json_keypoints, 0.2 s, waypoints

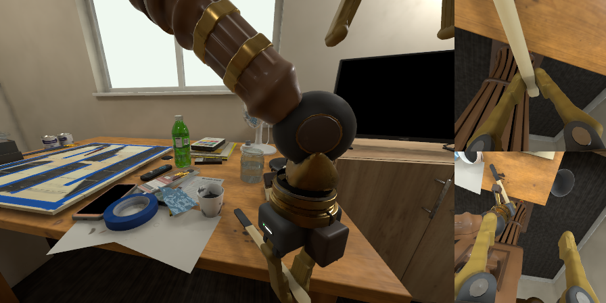R 411 -127 347, 0 0 -100, 0 -100 0, 100. L 338 -40 34, -3 -2 -100, 55 -84 0, 14. Camera 179 17 268, 94 18 -30, 19 -98 0
{"right": {"points": [411.6, -127.3, 467.1, 411.4, -67.4, 347.1, 411.3, -187.4, 347.1]}, "left": {"points": [341.4, -37.6, 153.8, 347.0, -54.5, 33.9, 328.4, -26.1, 33.9]}}

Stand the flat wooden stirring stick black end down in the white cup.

{"right": {"points": [411.4, -127.1, 467.1, 411.3, -67.2, 347.1, 411.2, -187.2, 347.2]}, "left": {"points": [357.8, -23.7, 203.6, 349.8, -44.8, 85.0, 335.2, -23.0, 85.0]}}
